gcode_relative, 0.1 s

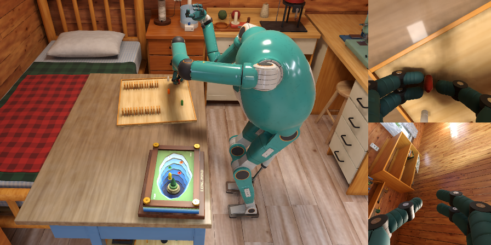R 381 -382 1189, 40 73 56, -88 12 47, 20, tips 0 -20 145, 12 18 147, -12 18 147. L 447 -142 859, 0 0 -100, 40 92 0, 15, tips 0 16 129, 12 -16 131, -12 -16 131. Base. Camera 375 1360 1765, 2 -78 -62, -100 -3 0

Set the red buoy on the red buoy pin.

T1 G91 G1 X0.0 Y0.0 Z0.0 A0.0 B0.0 C0.0 S20.7
T2 G91 G1 X0.0 Y0.0 Z0.0 A0.0 B0.0 C0.0 S7.2
T2 M100 (thumb) 0.0 -2.0 0.0
T2 M100 (index) 0.0 2.4 0.0
T2 M100 (middle) 0.0 2.4 0.0
